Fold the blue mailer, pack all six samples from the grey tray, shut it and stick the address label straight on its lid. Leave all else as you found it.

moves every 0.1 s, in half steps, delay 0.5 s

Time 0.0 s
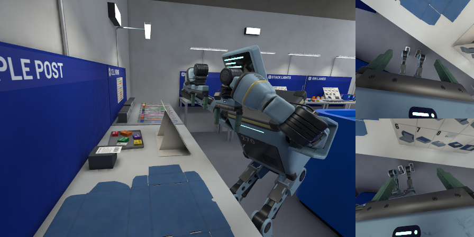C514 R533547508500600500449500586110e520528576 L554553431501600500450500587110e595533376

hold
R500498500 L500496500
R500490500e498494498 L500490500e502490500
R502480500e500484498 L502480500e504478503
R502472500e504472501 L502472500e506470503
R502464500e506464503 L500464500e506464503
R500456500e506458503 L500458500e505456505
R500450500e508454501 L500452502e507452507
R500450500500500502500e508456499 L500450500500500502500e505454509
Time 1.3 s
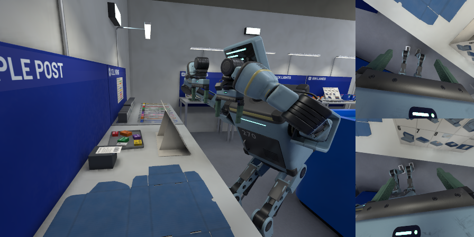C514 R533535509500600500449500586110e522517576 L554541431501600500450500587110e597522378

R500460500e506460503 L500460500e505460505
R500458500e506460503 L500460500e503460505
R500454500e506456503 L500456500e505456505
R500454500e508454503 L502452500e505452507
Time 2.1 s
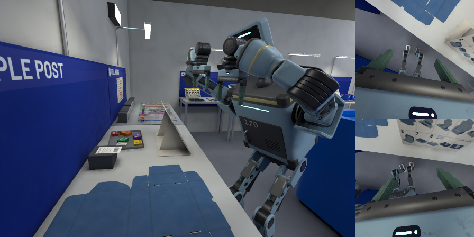C514 R533516509499600500449500586110e524499576 L554522431500600500450500587110e599503380

R502452500e510454503 L500452502e509452509
R502456500e508458501 L502456500e509458507
R500460500e506462503 L502460500e509460507
R500456500e510456503 L500456500e513454510
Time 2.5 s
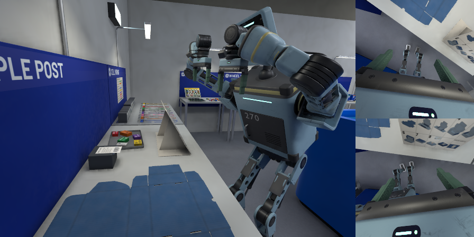C514 R533506509499600500449500586110e526489576 L555513431500600500450500587110e600494381

R502458502e510460503 L500458502e513456510
R502458502e512460504 L502458502e514458512
R500458500e514458502 L500458500e516456514
R500462500e514462502 L500462500e516460514
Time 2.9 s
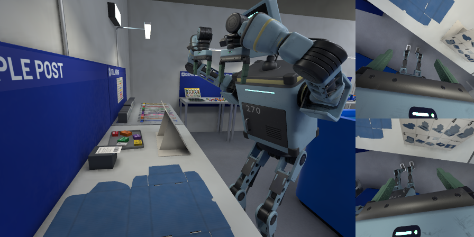C514 R534498509499600499449500586110e527482576 L555504431499600499450500587110e602486383

R500468500e514468502 L500470500e516468514
R498472500e514472500 L498474500e518470517
R496476497500500500500e518470503 L496476499500500500500e521468521
R496486497500500498500e518476503 L496488497502500498500e517480519
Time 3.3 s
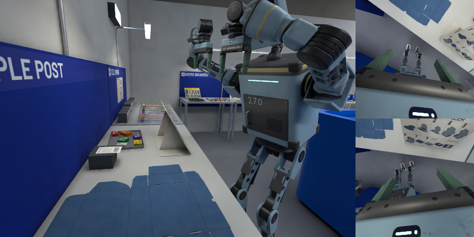C514 R534487509499600499449500586110e530470577 L555493431499600499450500587110e605474386

R494498497500500498500e510488499 L496500497e508494511
R494506497 L496508497500500498500
R496502497500500498500
R502494500500500500500
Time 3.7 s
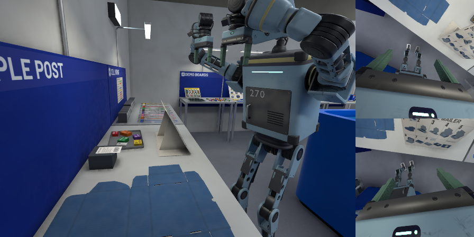C514 R534481509499600500449500586110e534463577 L555487431499600499450500587110e609467390

R504492503
L502494500500500500500
R512498488491508491460e505494505 L499502508510496499480e503500496
R533498456476526468460e505496509 L492516527529488496500e508504489
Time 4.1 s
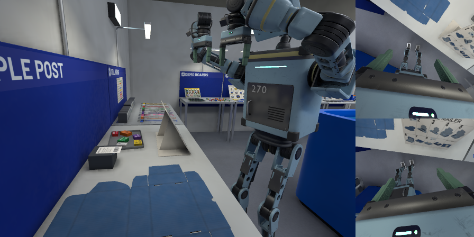C514 R533482508501600500449500586110e535461577 L554489430501600501450500587110e610467391

R547490430465544450460e501506508 L486522538541478494500e511506483
R544476419462554444468 L482518538546468492500e509518481
R534460420464560440500 L478510537548462493500
R523446425467562435500 L477504535546460490500
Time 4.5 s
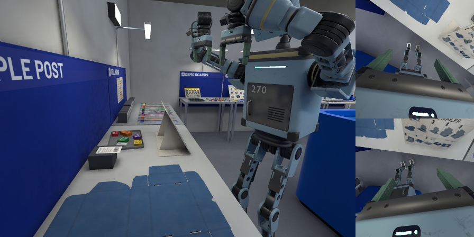C514 R533481508501600500450501587110e535461577 L554488431501600501450499586110e610466391

R510436429470562429500 L474502529544460488500
R496426433472560425500 L470498526544460488500
R483418439477558420500 L469494522544458486500
R467414447480556416500 L465490515543458482500
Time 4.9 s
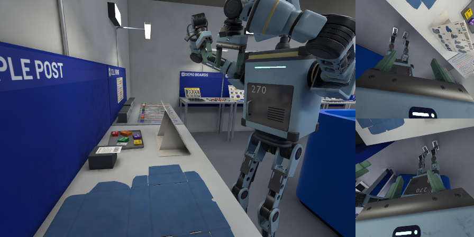C514 R542478493531590470488535593060e535462578 L550492438502595531434478572090e611469388

R450412454480554412500 L464488509543458480500
R432412464483552409500 L461488504543456480500
R415418474484550405500 L460486498544456478500
R401424486484546403500 L457486492542458476500
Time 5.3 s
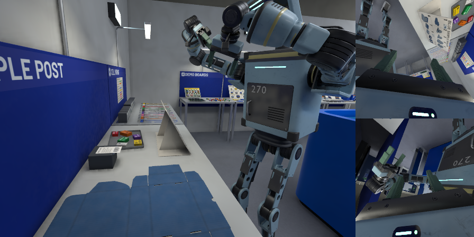C514 R542461477551553432557538572060e534468580 L543492445494577564412466533090e612480384

R387434498482542400500 L456488485542458476500
R378444509480540400500e506504515 L455490479544458474500
R368460519480538398500e508498517 L454492471544458472500
R362474531478536398500e508498515 L452494467545458470500
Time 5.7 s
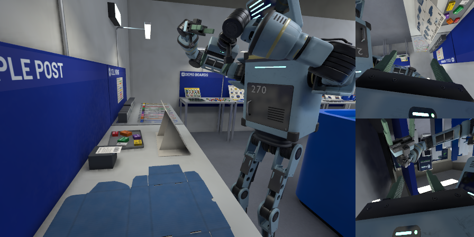C514 R528443468540511409591492540060e533471582 L535490446480555581403477492090e614488381

R359494540475534395500e506500515 L453500461545458468500
R361506551471532397500e510490516 L454500455545460468500
R360532557471530397500 L455510451545460468500
R367542566468532398500 L457510447545460468500
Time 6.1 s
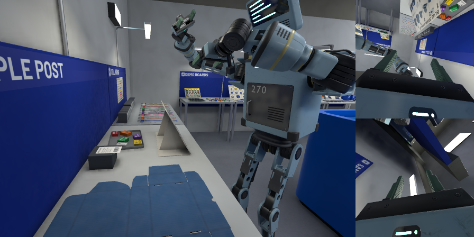C514 R506432469512483402576438520060e534473584 L526488442465536587408501462090e616493379

R379562569466532400500 L460518444547462466500
R393576571465530404500 L464524442545464466500
R409582568467528410500 L468526443543466470500
R433580559471526423500 L473526450538468473500
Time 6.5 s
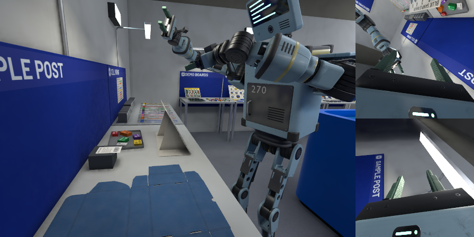C514 R475433477469473409515404524060e535472587 L516489433445518581428538442090e618499377

R453578548474522431500 L478530454534472477500
R463574543477520438500 L484526459529476478500
R474562537481518449500e518454484 L487526466525480481500
R486550530484514459500e509476491 L490522470520484485500
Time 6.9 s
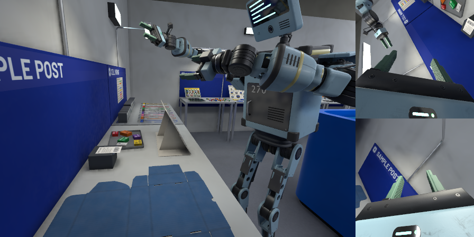C514 R448449494432492427452430553060e539464589 L506493419424507565462576447090e623503374

R490548527485514463500e500496498 L492524475518486486500
R488550525485514463500e495514505 L492522475518486486500
R490554525484514459500e487530508 L492522473520484485500
R497582536476522440500e483550518 L492540460531476478500
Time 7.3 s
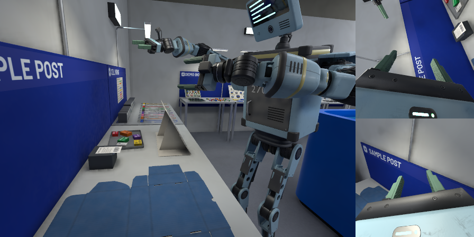C514 R439465504422514439438467571060e543454587 L503499410415507551485591462090e625502373

R507604550467532420500e484566526 L491556448543466470500
R522624556465538408500e483570522 L496580441548462462500
R535614554465542408500e493548517 L501578439550460465500
R550600546467544410500e499522510 L508580445550458465500
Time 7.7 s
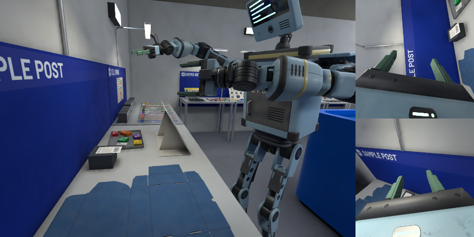C514 R437477510422530444440494580060e541457587 L501505404410510543499597475090e626501372

R563600539473544409500 L517598452548458462500
R574584535477544410500 L522594457548458462500
R580570534478544412500 L527596466548458462500
R586558531482542413500 L536598475546456460500
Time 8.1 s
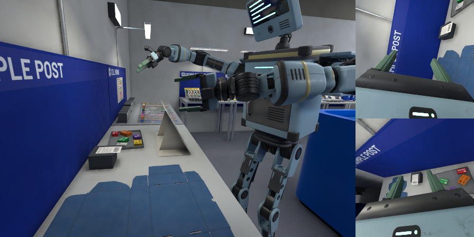C514 R442500521438563453478544587060e539470592 L500519392405520522524596513090e627493371

R589544527488540413500 L543598484544456462500
R578526521493532426500 L540580492537462467500
R562514517496524443500e497518504 L536568499528470472500
R555506514497520449500e501520506 L532554501524474475500
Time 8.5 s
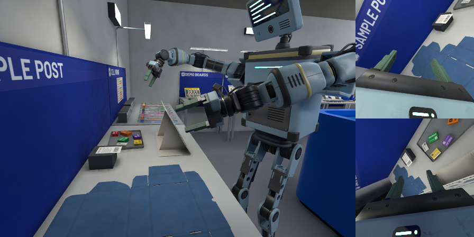C514 R455517528469583455534554576060e539472593 L504537383408539506536578551090e625486373

R553502514499520451500 L532554503524474477500e481492519
R548498515501518454500 L533552507521474479500e489506506
R548492515503514454500 L537550511520474477500e491506505
R549492513503514454500 L536546513520474477500e491506507
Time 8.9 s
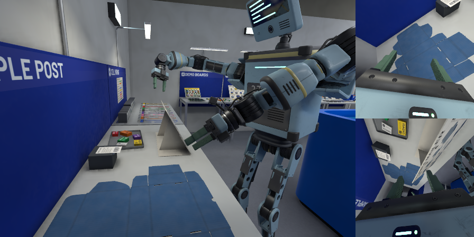C514 R473525534507587451578526557060e539476595 L513556380421561495531548582090e619478378

R556484518504516444500e501516506 L547554523524468471500e496516501
R567474528506518432500 L562564533527460466500e503536490
R551478524506512446500 L552552530522468471500e506538487
R523488509 L522522513
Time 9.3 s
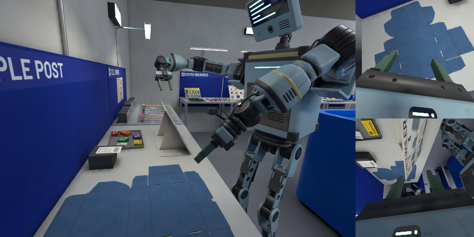C514 R484525537530580449590495544060e539479596 L520568381433574492520529594090e615476382

L504504503503496496500
R500500500
L498498500
hold
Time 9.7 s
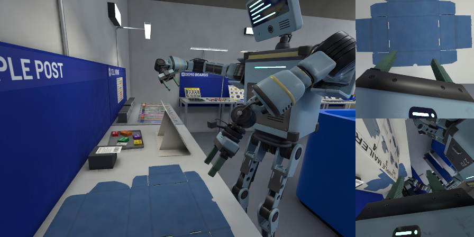C514 R497520542556563446582452531060e539482598 L532581387455589492498507600090e614482381

hold
B504502498
R500500500500500498500 B514507492
B527512485
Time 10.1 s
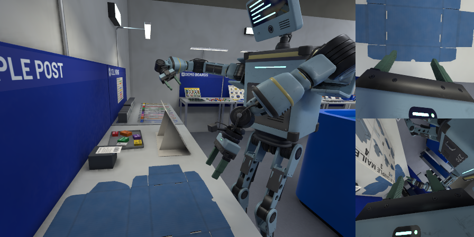C514 R498519543558562447581451531060e539482598 L532581387456590493496506600090e614483381

B539517478
B548521473
R494502495500500500500 B553524470
B555525469
B555524469
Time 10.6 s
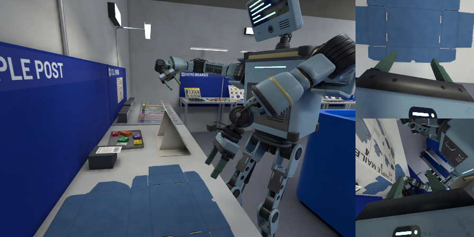C514 R497519542557561445582451530060e538482595 L529580386456589493498507600090e608483377

B551523471
B544520475
B534515481
B523510487
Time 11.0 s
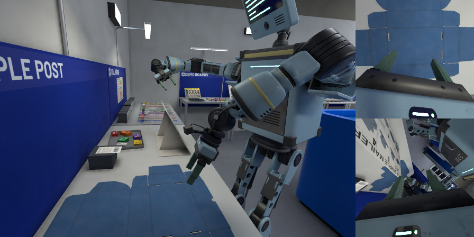C514 R486519534552561441584451523060e532482584 L505581377456590497506506600090e583483360

B510505494
hold
hold
hold
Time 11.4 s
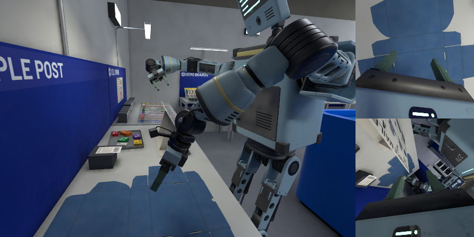C514 R475520528547562437585450516060e526482575 L481582369456590501514506599090e559483348

hold
hold
hold
hold
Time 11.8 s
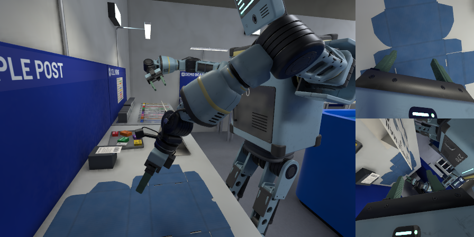C514 R474520527546561436586450514060e525482573 L477581369456590501516506599090e556483346

E500501
E501514
E502542
E504572
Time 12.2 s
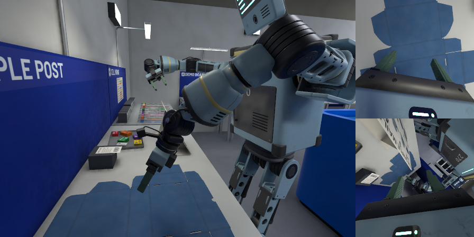C514 R474520527546561436586450514060e525482574 L477581369456590501516506599090e556483346

E505591
E505588
E504564
hold
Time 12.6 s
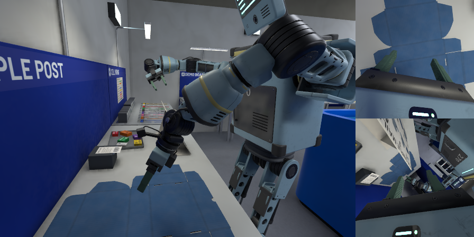C514 R474519527546561436586451514060e525482573 L477581369456590501516506599090e556483346

hold
hold
hold
hold
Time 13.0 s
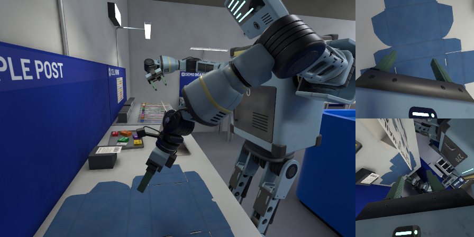C514 R474519527546561436586451514060e525482573 L477581369456590501516506599090e556483346

hold
R500540500 L518510512502490490500e498508500
R500580502 L535520525503480480500e496518502
R502598504 L541526531503476478500e496526502
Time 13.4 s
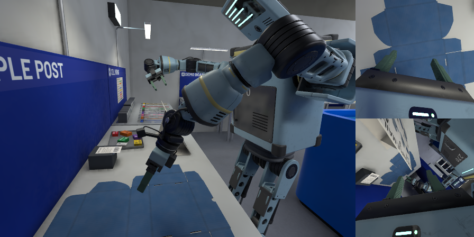C514 R474519527546561436586451514060e525482573 L477581369456590501516506599090e556483346

R504590504500500500490e498538500 L539522531503474478500e496526502
R514578504e506534510 L541524531505474476500e496530504
R526566505500502500487 L543524531505476476500e494532504
R530554505 L541520531503476478500e496532504
R528550505500500500490 L539520529503478480500e498534504
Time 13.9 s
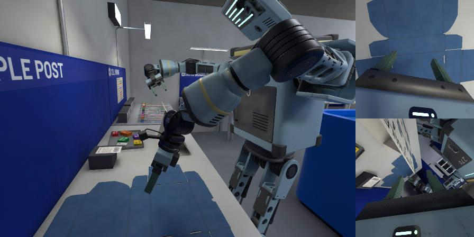C514 R474531527547561436586450515060e525484573 L482584372464593499507503600090e556485347

R522538503 L525514519504486488500e498522504
R514524502 Le500508502
L500502500500500498500
hold
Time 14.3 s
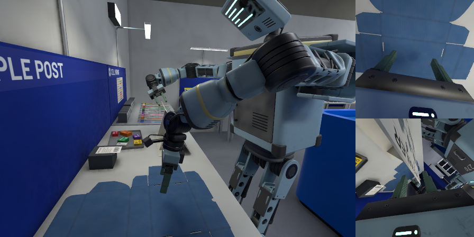C514 R478547528546561436585450514040e526491575 L491589379481598497488500599090e555491347

R502504500
R502504500500500500470
hold
hold
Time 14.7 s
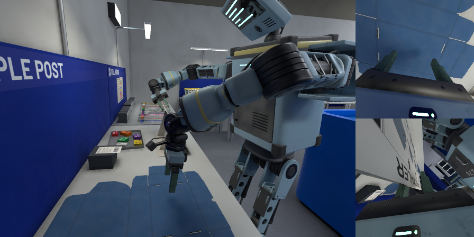C514 R482554529546561436586450514030e528493577 L495591382489599498479500598090e555496348

hold
hold
hold
R498502498498502502500
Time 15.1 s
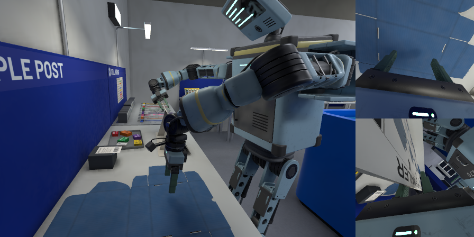C514 R482554529546562437586451514023e528493577 L495592382490599498479500598090e555496348

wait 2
R498494498
R500482502
R506462516498508502500
R517448536498516498500
